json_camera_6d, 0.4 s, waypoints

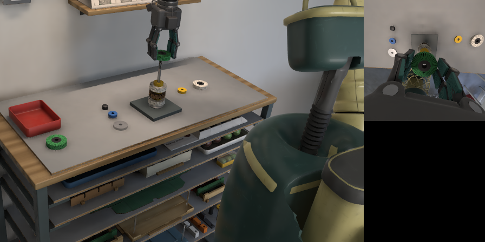R -64 -223 1378, -13 85 52, 88 -14 45, 55. Camera 756, 12 -85 -52
{"arm": {"position": [-0.064, -0.223, 1.378], "rotation": [-0.454, -0.514, 0.728, 0.882, -0.143, 0.449], "gripper": 0.055}}

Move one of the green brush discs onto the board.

{"arm": {"position": [0.051, -0.270, 1.447], "rotation": [-0.454, -0.514, 0.728, 0.882, -0.144, 0.448], "gripper": 0.050}}
